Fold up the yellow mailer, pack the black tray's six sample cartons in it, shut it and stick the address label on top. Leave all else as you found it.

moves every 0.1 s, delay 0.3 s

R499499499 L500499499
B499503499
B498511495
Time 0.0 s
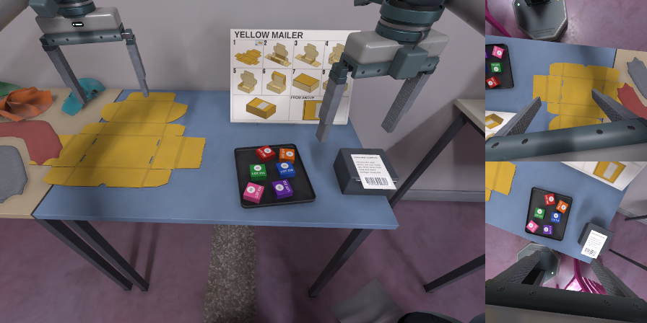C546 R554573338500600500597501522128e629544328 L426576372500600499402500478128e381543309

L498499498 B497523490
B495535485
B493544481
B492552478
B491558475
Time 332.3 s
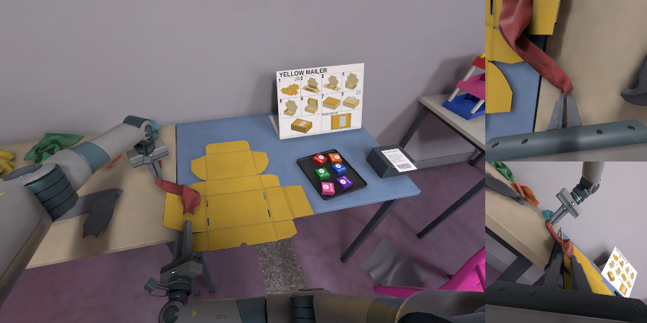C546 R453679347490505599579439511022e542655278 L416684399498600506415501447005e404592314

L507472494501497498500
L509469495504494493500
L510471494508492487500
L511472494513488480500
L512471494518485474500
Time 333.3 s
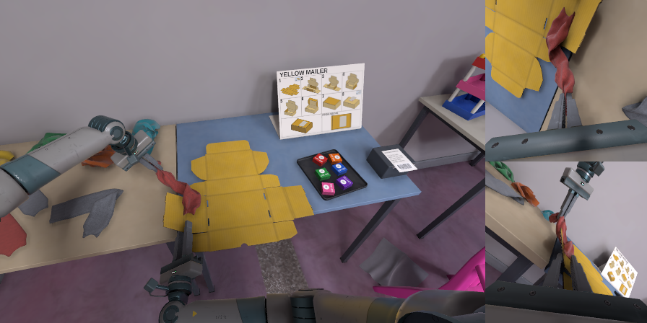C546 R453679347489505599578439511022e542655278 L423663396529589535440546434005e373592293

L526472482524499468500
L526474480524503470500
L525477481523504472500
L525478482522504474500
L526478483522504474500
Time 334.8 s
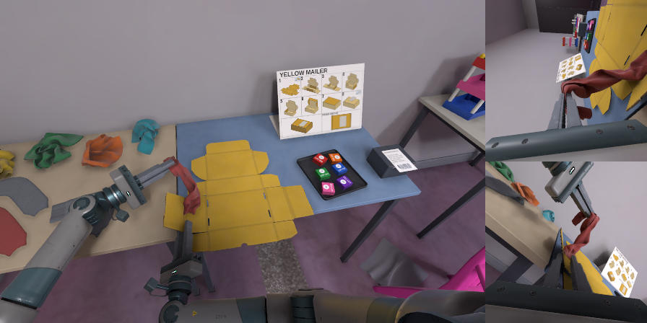C546 R453679347490505599579439511022e542655278 L444641382574499567514598486005e383637252

hold
hold
R502499492 L501497499
R502499484 L500496499
R502499475 L501495500501500499500
R501499471500500500512
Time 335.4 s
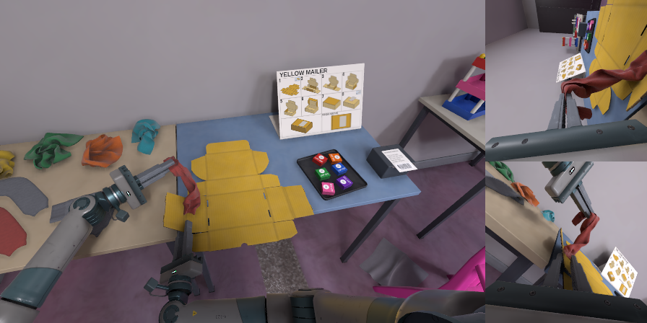C546 R453679347490505599579439511022e542655278 L444641382574500567514598486005e383637252

R502499471500500499500 L502496500
R500500473500499496500 L501496499501500500500
R501497480500499488500e501502495 L501496499
R501490489502499479500e501499503 L501496499502500500500
R502486495503499467500e501498509 L501496500
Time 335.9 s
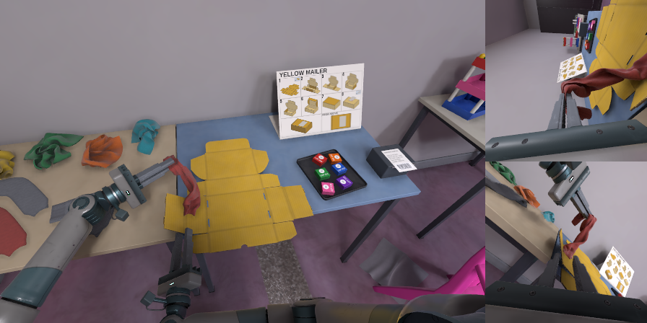C546 R453678338490504599578439511034e543656273 L444640382574499567514598486005e383637252

R502483496504498457500e500497511
R501481496505498450500e500497513 L501496499
R501480496505498448516e499496514 L501495499501500499500
R501482499505497448500e500496517 L502495499
R501485503504495449500e503494520 L502495499
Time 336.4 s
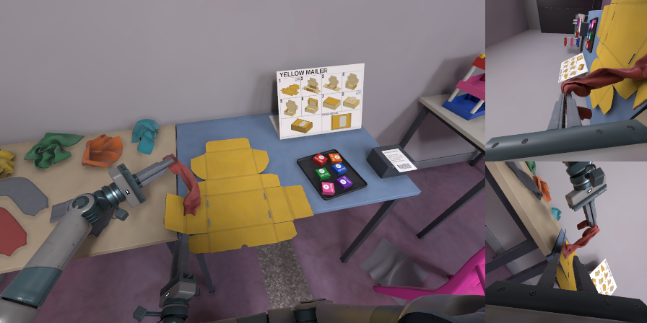C546 R454674332489506599543410510034e544656274 L444639382574498567514598488005e383637252

R499490509502492449500e506493526 L502495499501500500500
R498494515501490449500e507490531 L501495499502500500500
R497497518500489448500e507488535 L501496499
R498498519499489447500e504485536 L501496499
R498497519499489447500e500483537 L501496499
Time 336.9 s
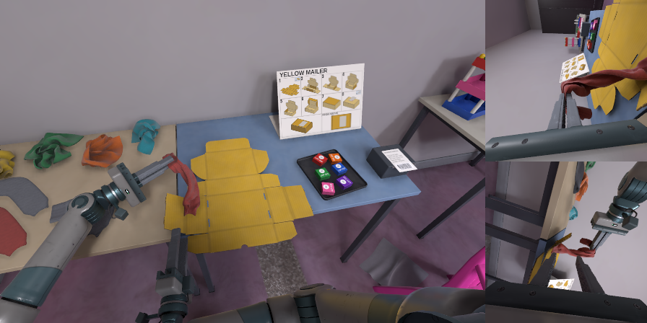C546 R453667334487509599465406504050e546653284 L444637382574496567515598489005e383637252

R499497518498489448500e497481537 L501495499501500499500
R499497517498489452500e494481535 L501495499
R500498516498490457500e492481531 L501495499
R500498512499493467500 L501496499501500500500
R500498507499495478500 L501496499
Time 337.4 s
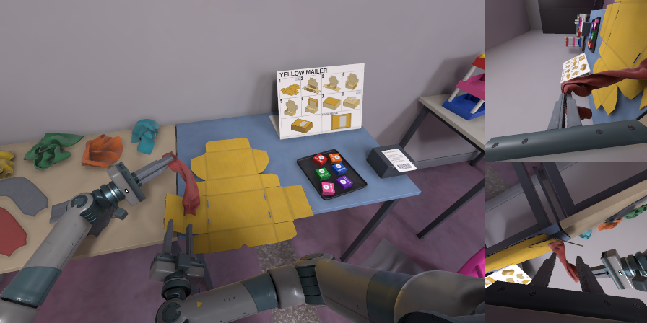C546 R452667341482521596412454494050e546648297 L444636382574495567515598490005e383637252

R500499503500498489500
R501499501500499496500 L502498499501500500500
hold
hold
hold
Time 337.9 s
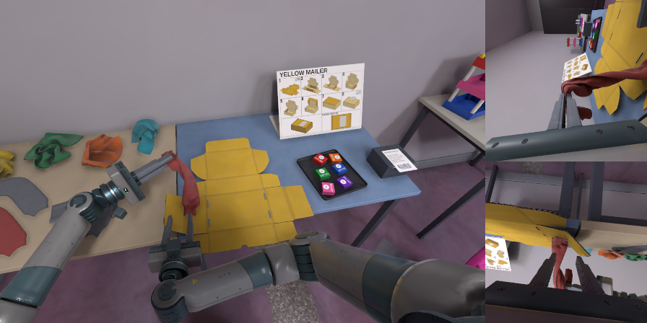C546 R452666346485530594401499484050e544642306 L444635382574495567515598491005e383637252

hold
hold
hold
R502499500
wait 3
R501504502500500500486 L500494498
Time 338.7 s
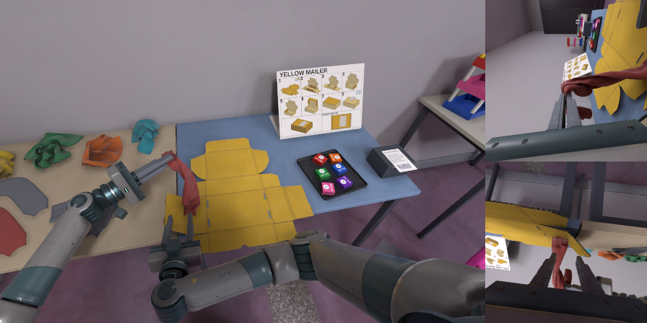C546 R452666346485531594401500484050e544642306 L444635382574494567515598491005e383637252

R500509504 L499490497501500500500
R500512506 L498486496502500500500
R500512505 L498486496
R500512506 L498485496502499499500
R500512506 L498486496502499499500
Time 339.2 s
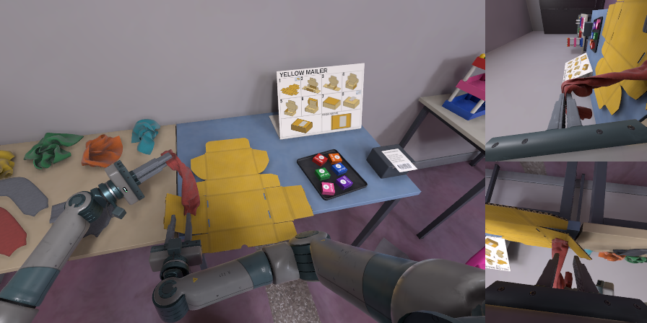C546 R451669348485531594401500484036e544642306 L443633381574494567515598492005e382637251

R500512506 L498486496502500499500
R501512505 L499486496502500500500
R501513506500499500500 L499486497502500500500
R500512506 L499486497502500500500
R501508504 L500489497
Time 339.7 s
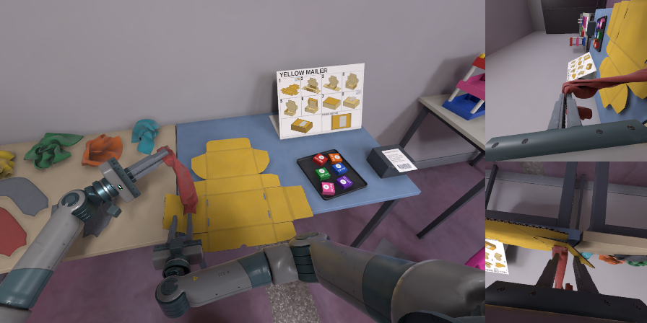C546 R451675351485530594401500484036e544642305 L442627380574492567516599494005e380636250

hold
hold
hold
L501498499
hold
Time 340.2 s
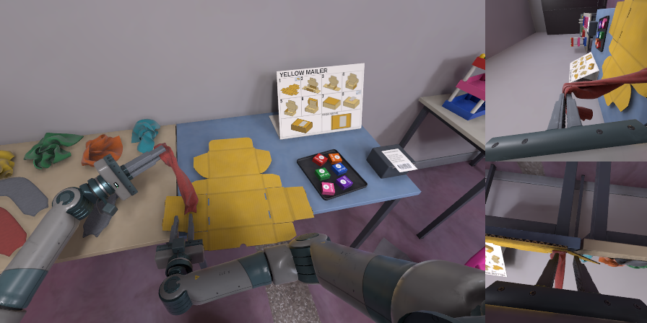C546 R451678353484530594401500483036e544643305 L441624379574491567516599496005e379635249

hold
hold
L500498499
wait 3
R504493501500501500540 L502502500e501500502
R508487504500502500540 L502505500
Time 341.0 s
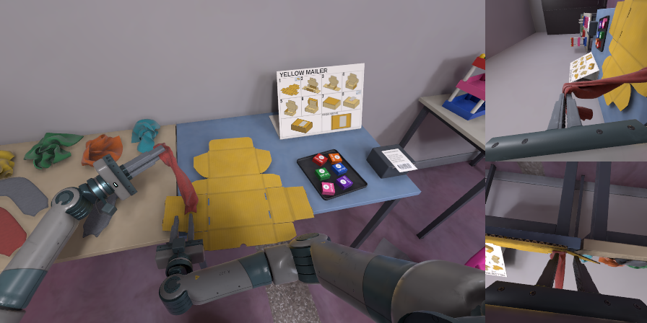C546 R451678353484530594401500483036e544643305 L441624379574491567516599496005e379635249

R512482509500503500536 L501505500
R513481514500503500500
R508486522500503500500
R503492530
R498496534e497488516
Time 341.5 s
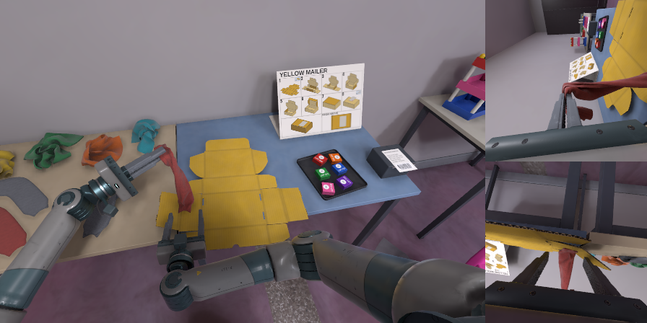C546 R454673355487531594401500486086e546641307 L441625379574491567516599496005e379635249

R497498534
R498501532
R499505527
R500510518
R501513510
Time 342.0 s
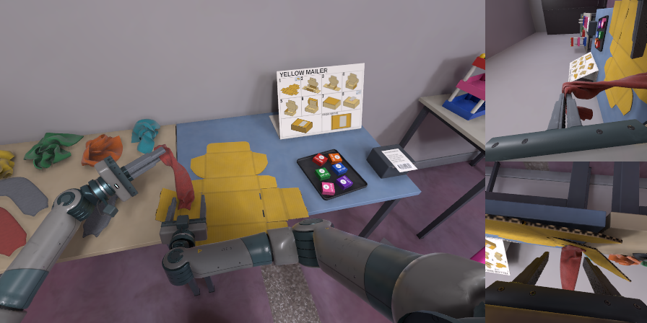C546 R454672370489531595401500488086e545637313 L441625379574491567516599496005e379635249

R501515504 L502495499
R501514502500499500484 L502492499
R499510501 L501492499
R497505500500500500483
R494502499
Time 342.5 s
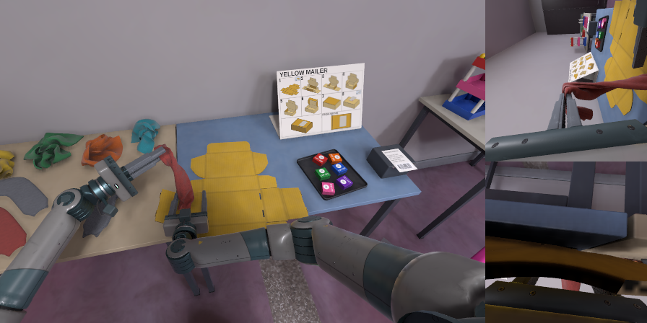C546 R453677375488530595401500488070e544637313 L441624379574491567516599496005e379635249

R493500498499500500483
R494500498
R495500499500500500490
R495499499500500500490
R495499499500500500494
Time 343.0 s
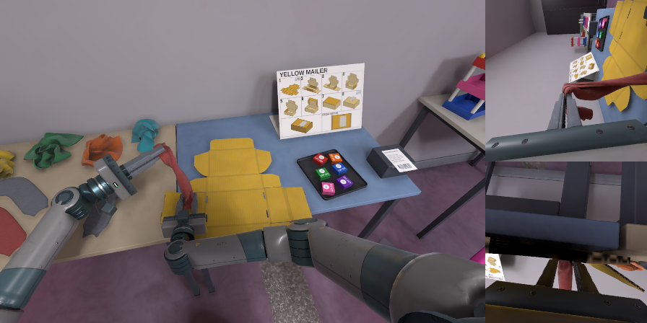C546 R451679375488531594401499488036e542637312 L441624379574491567516599496005e378634250

R496499499
hold
hold
hold
hold
